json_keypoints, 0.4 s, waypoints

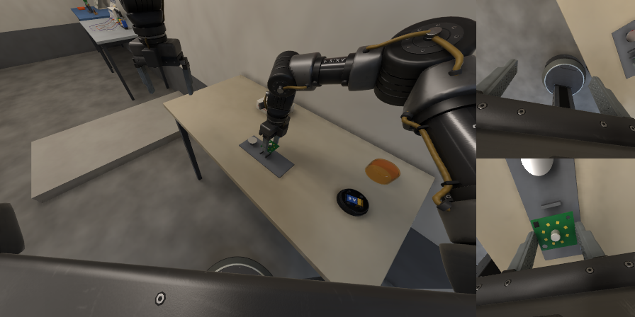R 580 -93 74, 0 0 -100, 72 -69 0, 57. L 571 239 297, 0 0 -100, 0 -100 0, 110. Camera 125 5 535, 63 5 -78, 7 -100 0
{"right": {"points": [579.6, -93.3, 194.2, 551.8, -66.6, 74.2, 607.2, -120.1, 74.2]}, "left": {"points": [570.8, 239.1, 417.4, 570.9, 174.2, 297.3, 570.9, 304.2, 297.4]}}

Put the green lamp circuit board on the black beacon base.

{"right": {"points": [576.7, -98.9, 203.1, 550.3, -77.7, 83.2, 602.3, -120.5, 83.1]}, "left": {"points": [571.6, 240.0, 416.7, 571.6, 175.0, 296.7, 571.5, 305.0, 296.7]}}
